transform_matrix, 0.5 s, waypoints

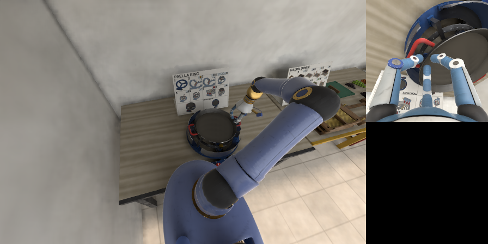R 417 -310 151, -3 19 -98, 0 98 19, 19, tips 0 -18 147, 15 9 147, -15 9 147. Base. Camera 11 132 809, 57 -15 -81, -25 -97 0
matrix: -1.000 0.001 -0.029 0.417 -0.004 0.982 0.191 -0.310 0.029 0.191 -0.981 0.151; gripper: 0.019; thumb: 0.000 -0.018 0.147; index: 0.015 0.009 0.147; middle: -0.015 0.009 0.147
base: 0.000 0.000 0.000

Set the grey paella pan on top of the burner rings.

matrix: -0.999 0.001 -0.035 0.417 -0.007 0.978 0.210 -0.329 0.034 0.211 -0.977 0.233; gripper: 0.033; thumb: 0.000 -0.027 0.147; index: 0.023 0.013 0.147; middle: -0.023 0.013 0.147
